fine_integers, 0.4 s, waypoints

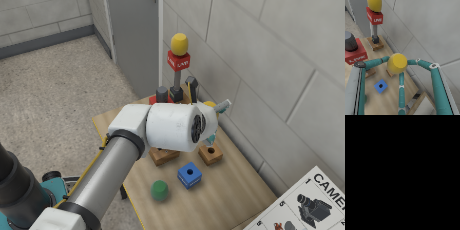R 624 -284 289, 61 41 -68, 55 -83 0, 50, tips 0 -49 202, 20 9 200, -21 9 200. Camera 305 -649 864, 30 56 -77, 90 -43 3
62377,-28358,28915,-25673,-7790,-11291,4957,0,-4883,20192,2018,933,19994,-2064,894,19950

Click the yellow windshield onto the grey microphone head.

55215,-19309,36915,-25557,-7962,-11234,3490,0,-3917,20134,1908,494,19893,-1747,166,19769
